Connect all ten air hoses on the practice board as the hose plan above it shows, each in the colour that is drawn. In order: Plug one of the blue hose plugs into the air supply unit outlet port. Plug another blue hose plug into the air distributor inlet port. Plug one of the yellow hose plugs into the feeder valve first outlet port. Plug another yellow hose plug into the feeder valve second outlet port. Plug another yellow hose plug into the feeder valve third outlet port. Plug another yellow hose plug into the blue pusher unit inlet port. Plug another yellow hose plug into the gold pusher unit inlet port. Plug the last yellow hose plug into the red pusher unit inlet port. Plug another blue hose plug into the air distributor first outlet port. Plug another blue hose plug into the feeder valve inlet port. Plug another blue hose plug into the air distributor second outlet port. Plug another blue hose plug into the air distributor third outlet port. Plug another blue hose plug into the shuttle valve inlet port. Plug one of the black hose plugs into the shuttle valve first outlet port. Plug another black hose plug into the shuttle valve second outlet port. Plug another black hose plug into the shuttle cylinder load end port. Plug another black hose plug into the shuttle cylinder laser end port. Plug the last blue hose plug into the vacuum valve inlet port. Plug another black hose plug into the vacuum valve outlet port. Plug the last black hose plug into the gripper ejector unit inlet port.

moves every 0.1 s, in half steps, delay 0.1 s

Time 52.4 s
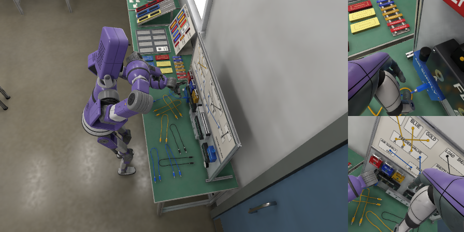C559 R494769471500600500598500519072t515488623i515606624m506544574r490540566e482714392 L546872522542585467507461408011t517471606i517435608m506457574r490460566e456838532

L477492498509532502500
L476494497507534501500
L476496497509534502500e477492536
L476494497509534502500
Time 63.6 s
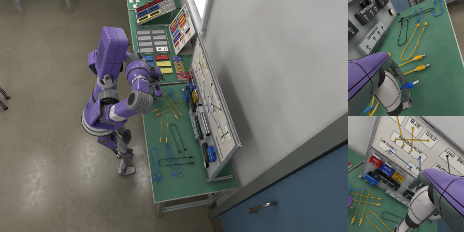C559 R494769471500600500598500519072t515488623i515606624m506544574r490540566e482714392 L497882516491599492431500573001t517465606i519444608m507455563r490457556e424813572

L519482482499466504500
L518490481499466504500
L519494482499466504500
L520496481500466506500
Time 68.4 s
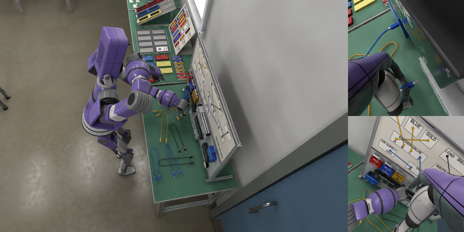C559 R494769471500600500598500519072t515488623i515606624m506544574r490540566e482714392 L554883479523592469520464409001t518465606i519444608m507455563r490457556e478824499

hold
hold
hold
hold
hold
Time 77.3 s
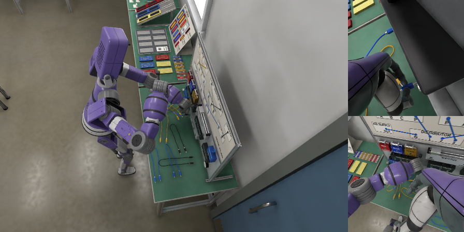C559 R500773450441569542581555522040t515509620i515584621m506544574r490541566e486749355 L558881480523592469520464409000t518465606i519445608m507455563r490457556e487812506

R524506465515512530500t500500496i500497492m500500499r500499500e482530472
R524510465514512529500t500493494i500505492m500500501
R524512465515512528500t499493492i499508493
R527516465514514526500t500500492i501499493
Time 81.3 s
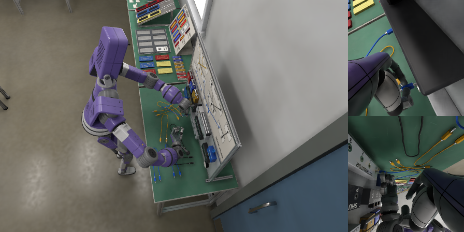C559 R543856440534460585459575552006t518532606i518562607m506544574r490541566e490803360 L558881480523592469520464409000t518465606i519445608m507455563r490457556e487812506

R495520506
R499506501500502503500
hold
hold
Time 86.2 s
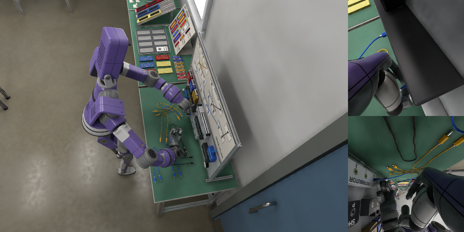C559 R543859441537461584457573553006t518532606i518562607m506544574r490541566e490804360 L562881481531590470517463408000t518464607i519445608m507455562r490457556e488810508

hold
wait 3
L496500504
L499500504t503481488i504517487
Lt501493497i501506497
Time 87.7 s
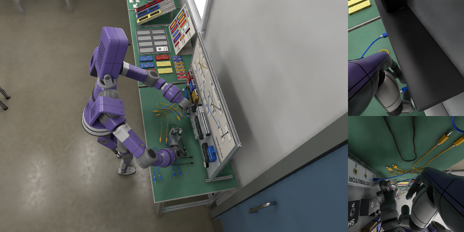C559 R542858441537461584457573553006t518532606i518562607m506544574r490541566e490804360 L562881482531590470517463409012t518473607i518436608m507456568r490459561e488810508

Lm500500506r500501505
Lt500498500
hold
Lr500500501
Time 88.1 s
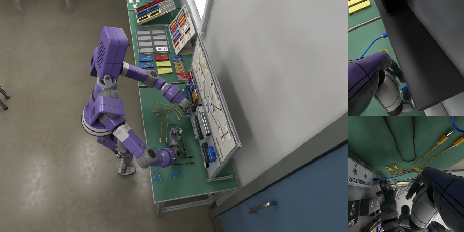C559 R542858441537461584457573553006t518532606i518562607m506544574r490541566e490804360 L562881482531590470517463409009t518470607i518436608m507456574r490460566e488810508

hold
L497500500
L483494498
L465484500t500501500
L452468508500502500500e490500567
L447454514501506501500
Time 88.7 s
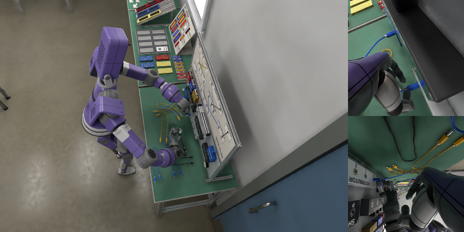C559 R542859441537461584457573553006t518532606i518562607m506544574r490541566e490804360 L558879481531590470517463408009t518470607i518436608m507456574r490460566e487811514

L450456516503514503500
L458466516506522503500i500499500
L461472516509528502500
L463474517509532502500
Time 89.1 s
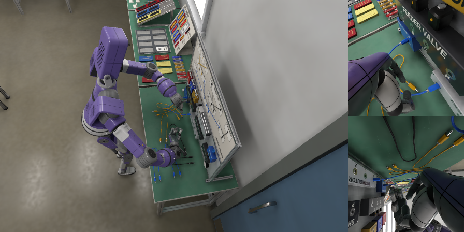C559 R542859441537461584457573553006t518532606i518562607m506544574r490541566e490804360 L546870485527591469505467406010t518471607i518435608m507456574r490460566e484809530

L463476517507532504500
L463476517507532504500t500501500e489478544
L463478517507534504500
L464478516507532504500
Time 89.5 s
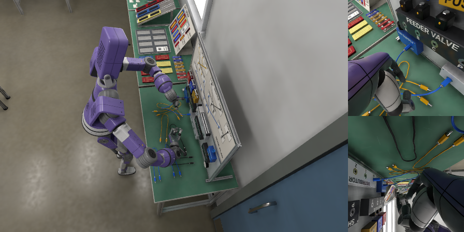C559 R542858441537461584457573553006t518532606i518562607m506544574r490541566e490804360 L538864489518593469483472405011t518471607i518435608m507456574r490460566e481805540

L463478517509532502500
L464478519509532502500i500499500
L467480518507532504500
L468480517507532504500t500501500
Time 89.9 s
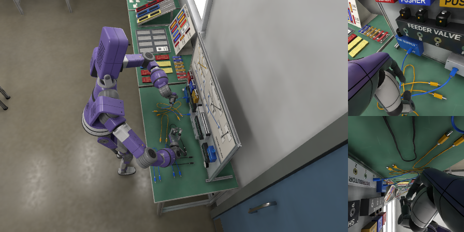C559 R542858441537461584457573553006t518532606i518562607m506544574r490541566e490804360 L529860492509596472461478411011t518472607i518434608m507456574r490460566e477802549

L467478516509532502500
L468476514509530502500e484472532
L475482512506524503500
L485490508503514503500
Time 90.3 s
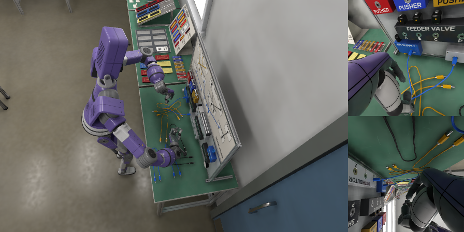C559 R542858441537461584457573553006t518532606i518562607m506544574r490541566e490804360 L523856496502597476443482420012t518472607i518434608m507456574r490460566e474798554

L493498502501506501500
hold
L500500500
hold
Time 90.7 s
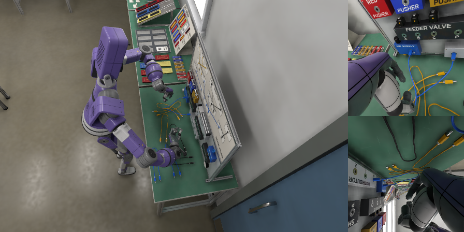C559 R542858441537461584457573553006t518532606i518562607m506544574r490541566e490804360 L520854497500598478438483424012t518472607i518434608m507456574r490460566e473796556

hold
L496506504501506499500
L490514507503514500500
L484524512504524498500
L478532515506530497500t500499500
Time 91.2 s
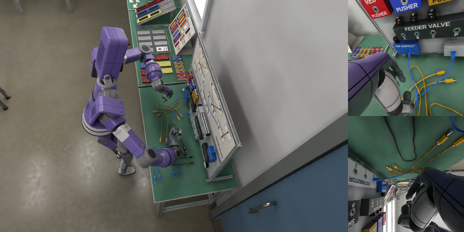C559 R542858441537461584457573553006t518532606i518562607m506544574r490541566e490804360 L519856497499598479434484427012t518472607i518434608m507456574r490460566e471796557

L477536517507532495500
L478536515507532495500i500501500
L478534515506532497500e473500524
L477536517506532497500
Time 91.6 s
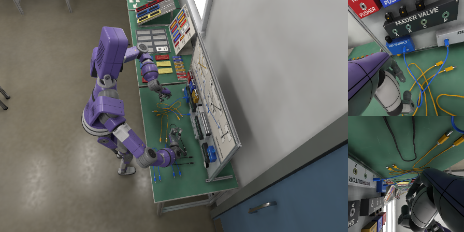C559 R542858441537461584457573553006t518532606i518562607m506544574r490541566e490804360 L514864501497599485416489446012t518472607i518434608m507456574r490460566e464798564

L475534518507530495500
L474534517507532495500
L477534517506532497500
L478534515506532497500
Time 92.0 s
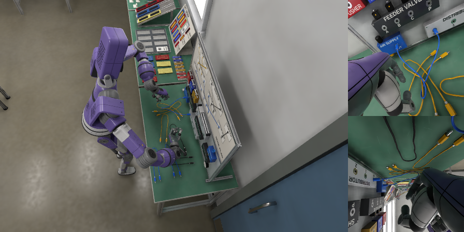C559 R542858441537461584457573553006t518532606i518562607m506544574r490541566e490804360 L509872505497600491406494467011t518472607i518435608m507456574r490460566e457798568

L477534517507530495500t500499500e472496515
L475534515507532495500t499500500
L477532514506532497500t500498499i500503499r500500499
L478538515506530497500t500499500i500501500r500500501
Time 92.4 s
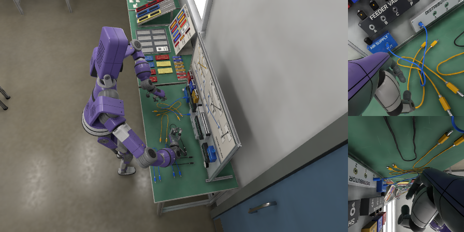C559 R542858441537461584457573553006t518532606i518562607m506544574r490541566e490804361 L504879509498600497400498491011t517471607i518435608m507456574r490460566e451798571

L485548513504522496500t500498499i500502499r500500499
L491558510503516497500t500501500i500500501r500500501
L493552505501510499500t500500501e504520493
L496538499500504500500
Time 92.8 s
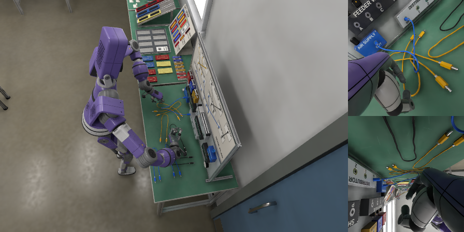C559 R542858441537461584457573553006t518532606i518562607m506544574r490541566e490804360 L501890511500600500400500507009t517470606i518436608m507456574r490460566e449802571

L500518497
Lt500500499
L500500500t500500499
hold
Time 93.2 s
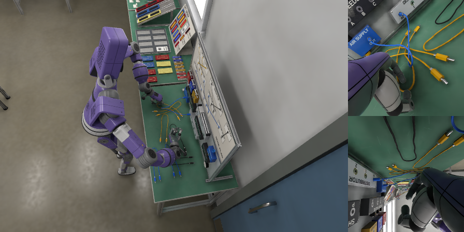C559 R542858441537461584457573553006t518532606i518562607m506544574r490541566e490804360 L500893511500600500400500507009t517470606i518436608m507456574r490460567e449803570

Lr500500499
L499504501
L497506503
L496506504
L496506504
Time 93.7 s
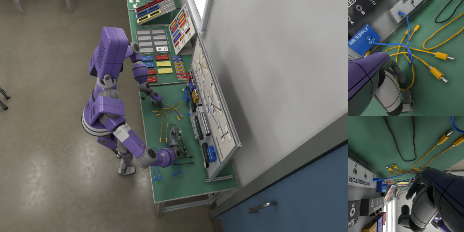C559 R542858441537461584457573553006t518532606i518562607m506544574r490541566e490804360 L500894511500600500400500507009t517470606i518436608m507456574r490460566e449803570

hold
L500502500
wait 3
L500502500
hold
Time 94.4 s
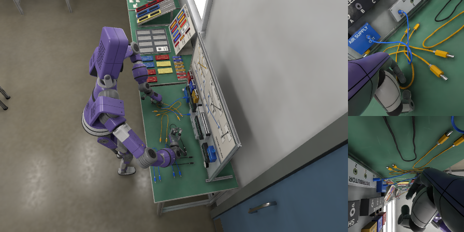C559 R542858441537461584457573553006t518532606i518562607m506544574r490541566e490804360 L500895512500600500400500507009t517470606i518436608m507456574r490460566e449804570

L500502500
L500502500
L500502500
L500502500
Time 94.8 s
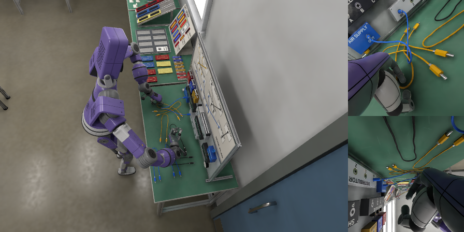C559 R542858441537461584457573553006t518532606i518562607m506544574r490541566e490804360 L500896512500600500400500507009t517470606i518436608m507456574r490460566e449804570

L500504500
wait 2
Lt500497500i500503500
Lt500495500i500505500
hold
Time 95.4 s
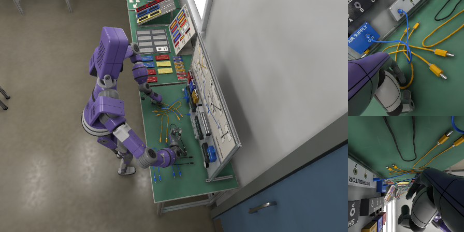C559 R542858441537461584457573553006t518532606i518562607m506544574r490541566e490804360 L500896512500600499400500507008t517470606i518437608m507456574r490460566e449804570

Li501505500
Lt500498500i501505500
Li500505500
Lt500498500i500505500
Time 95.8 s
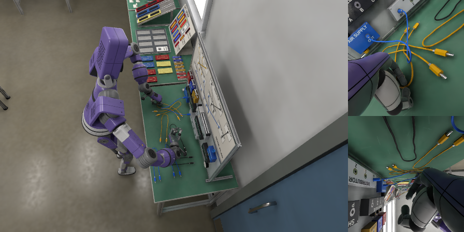C559 R542858441537461584457573553006t518532606i518562607m506544574r490541566e490804360 L500896512500600500400500507000t517465606i519443608m507456574r490460566e449804570

Lt500497500i500505500
Lt500497500i501505499
Lt500496500i501504499
Lt500495500i501505499
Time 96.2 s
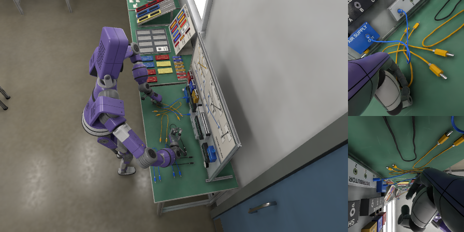C559 R542858441537461584457573553006t518532606i518562607m506544574r490541566e490804360 L500896512500600500400500507000t517463607i519448608m507456574r490460566e449804570

L499504499t500498500i500501500
L499504499t500497498i500503498
Lt501495496i501505496m500500497r500500497
L500502500
Lm500500497r500500497
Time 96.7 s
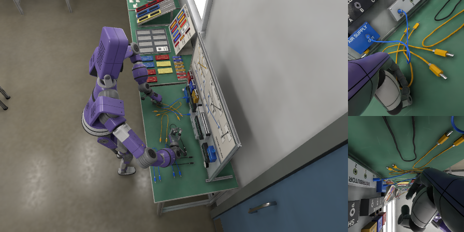C559 R542859441537461584457573553006t518532606i518562607m506544574r490541566e490804360 L500896512500600500400500507000t518462607i519448608m507456572r490460564e449804570

Lt500495498m500500497r500500497
Lm500500497
Lm500500497r500500497
Lm500500497r500499498
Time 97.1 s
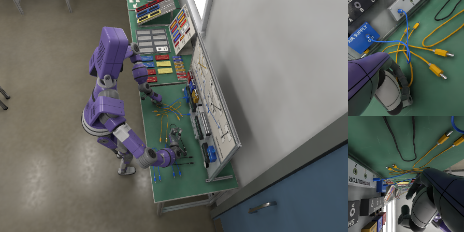C559 R542858441537461584457573553006t518532606i518562607m506544574r490541566e490804360 L500896512500600500400500507000t518462607i520448608m507456568r490460561e449804570

Lm500500497r500499498
L500500500t500494497i500506497r500499499
L500496500t501491495i501509495m500499499r500499499
L501492501t501489494i502510494m500499499r500499499
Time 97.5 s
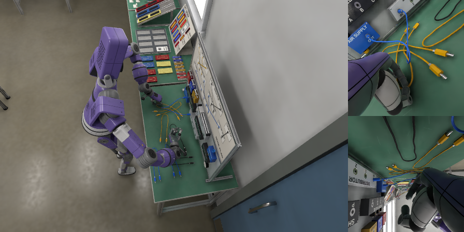C559 R542858441537461584457573553006t518532606i518562607m506544574r490541566e490804360 L500896512500600499400500507000t518462607i519448608m507456565r490459558e449804570

L500488500m500499499r500499498
L500486500m500500498
L500486500r500499499
L499488501
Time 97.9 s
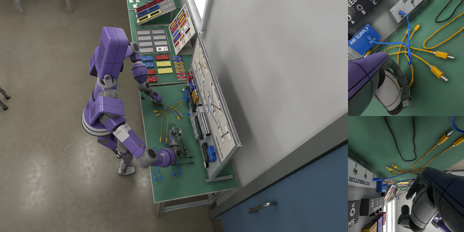C559 R542858441537461584457573553006t518532606i518562607m506544574r490541566e490804360 L500893512500600500400500507000t518462607i520449608m507455563r490457556e448803571

hold
hold
hold
L490498505500506500500t502485490i503514490m500500501
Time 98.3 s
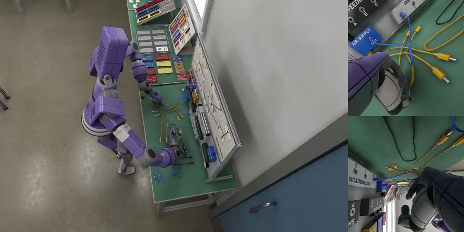C559 R542858441537461584457573553006t518532606i518562607m506544574r490541566e490804360 L499892512500600500400500507000t518462607i520449608m507455563r490457556e448802571

L479496511501512499500t503480487i504518486
L467494516501520499500
L456492522500524500500
L453490525500526500500t503480486m500500499
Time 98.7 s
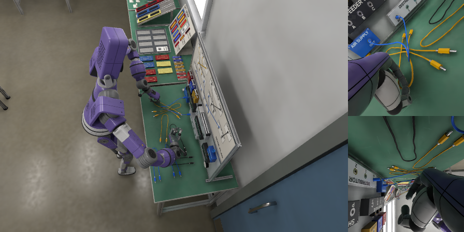C559 R542858441537461584457573553006t518532606i518562607m506544574r490541566e490804360 L493891515501600500402501521000t518461607i519449608m507455563r490457556e441799575

L453490525500526500500
L457492529499524501500
L462494536500522503500
L465494538501522501500
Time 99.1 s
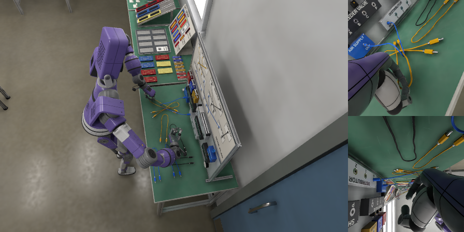C559 R542858441537461584457573553006t518532606i518562607m506544574r490541566e490804360 L483889522500600501408500539000t518461607i519449608m507455562r490457556e430792580

L466494540500520500500
L465492541499520501500
L465490544499520501500
L469490542500520500500e453474503
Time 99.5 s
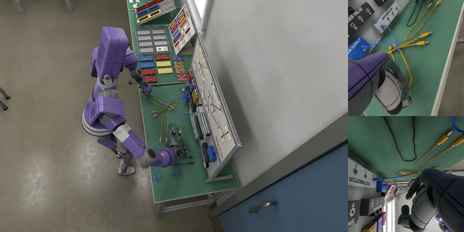C559 R542858441537461584457573553006t518532606i518562607m506544574r490541566e490804360 L475887531500600500415500553000t518461607i519449608m507455562r490457556e420785582

L469492542501520501500
L475494536501516501500e469482501
L483494528500510500500
L484496523500508500500
